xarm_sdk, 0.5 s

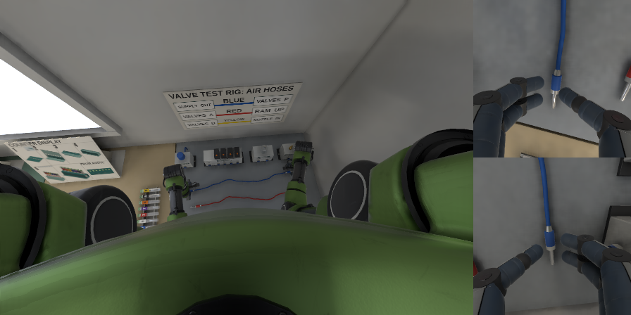R 332 -355 894, 12 1 -99, 99 12 12, 21, tips 0 -19 145, 12 18 146, -12 18 146. L 263 259 893, 14 2 -99, -98 -12 -14, 17, tips 0 16 143, 12 -18 145, -12 -18 145. Base. Head -5 69. Camera 86 -5 1819, 36 -3 -93, -8 -100 0
right.set_servo_cartesian([331.8, -355.4, 894.2, 173.1, 0.1, 97.1])
right.set_gripper_position(139)
right.move_thumb(0.0, -19.3, 144.8)
right.move_index(11.5, 18.4, 146.4)
right.move_middle(-11.5, 18.4, 146.4)
left.set_servo_cartesian([263.3, 258.6, 893.0, -172.0, 0.1, -83.3])
left.set_gripper_position(115)
left.move_thumb(0.0, 16.3, 143.4)
left.move_index(11.5, -17.8, 145.4)
left.move_middle(-11.5, -17.8, 145.4)
base.move(0.0, 0.0, 0.0)
head.move(-4.6, 68.8)

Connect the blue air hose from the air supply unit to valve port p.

right.set_servo_cartesian([333.4, -354.1, 864.3, 179.9, -0.2, 96.7])
right.set_gripper_position(149)
right.move_thumb(0.0, -20.3, 145.8)
right.move_index(11.5, 19.4, 146.4)
right.move_middle(-11.5, 19.4, 146.4)
left.set_servo_cartesian([261.2, 259.2, 863.6, -177.5, 0.0, -83.7])
left.set_gripper_position(148)
left.move_thumb(0.0, 20.3, 145.4)
left.move_index(11.5, -18.7, 146.4)
left.move_middle(-11.5, -18.7, 146.4)
